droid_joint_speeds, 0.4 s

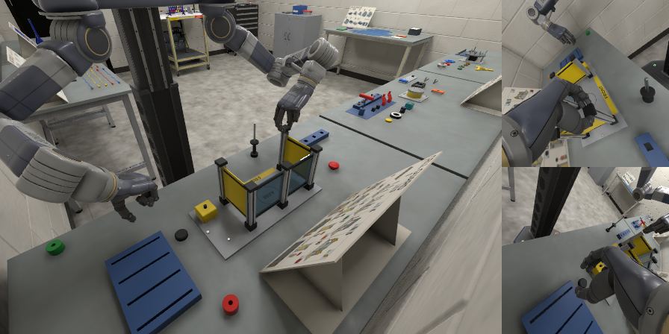R joints 62 66 -84 78 102 -99 -101, 410 -273 132, 0 0 -100, -49 87 0, 38, tips 15 20 124, 24 74 126, 6 73 125, -10 40 66, -22 39 60. L joints 61 55 -64 94 89 -99 -62, 424 220 194, 0 0 -100, -2 100 0, 21, tips 15 -29 124, 24 -65 125, 7 -65 124, -10 -42 56, -22 -42 51. Torso joints 630. Base. Camera 875 -306 568, -60 50 -63, 64 77 0

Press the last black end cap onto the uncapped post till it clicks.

[0.00, 0.00, 0.00, 0.00, 0.00, 0.00, 0.00, 0.60, 0.000, 0.000, 0.000, 0.000, 0.000, 0.000, 0.000, 0.000, 0.000, 0.000, 0.000, 0.000, 0.000, 0.000, 0.000, 0.01, -0.04, -0.03, -0.02, -0.04, 0.02, -0.04, 0.93, 0.000, 0.000, 0.000, 0.000, 0.000, 0.000, 0.000, 0.000, 0.000, 0.000, 0.000, 0.000, 0.000, 0.000, 0.000, 0.000, 0.000, 0.000, 0.000]
